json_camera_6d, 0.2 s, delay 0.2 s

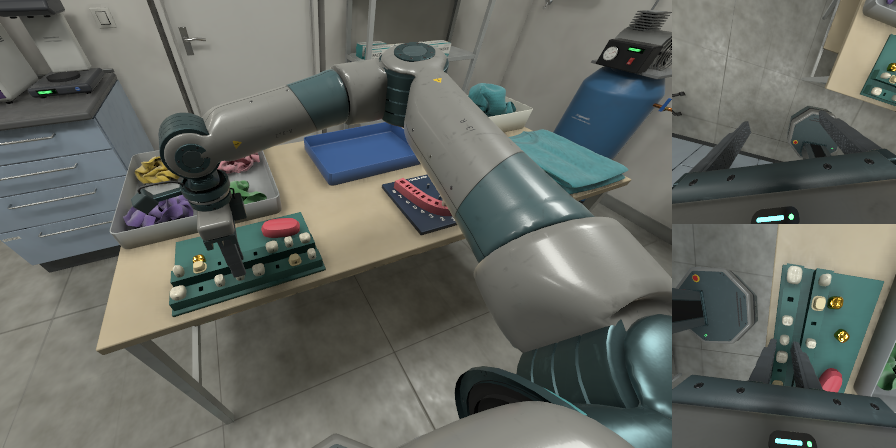R -199 80 550, 0 72 69, -36 -65 67, 29. L -552 138 223, 0 72 69, 68 -50 53, 128. Base. Head -28 44. Camera 520, 0 -72 -69
{"right": {"position": [-0.199, 0.080, 0.550], "rotation": [-0.934, 0.244, -0.260, -0.357, -0.650, 0.671], "gripper": 0.029}, "left": {"position": [-0.552, 0.138, 0.223], "rotation": [-0.731, -0.472, 0.493, 0.683, -0.504, 0.529], "gripper": 0.128}, "base": [0.000, 0.000, 0.000], "head": [-0.481, 0.764]}

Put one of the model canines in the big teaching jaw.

{"right": {"position": [-0.201, 0.088, 0.557], "rotation": [-0.934, 0.244, -0.260, -0.357, -0.650, 0.671], "gripper": 0.029}, "left": {"position": [-0.552, 0.138, 0.223], "rotation": [-0.731, -0.472, 0.493, 0.683, -0.504, 0.529], "gripper": 0.128}, "base": [0.000, 0.000, 0.000], "head": [-0.480, 0.763]}
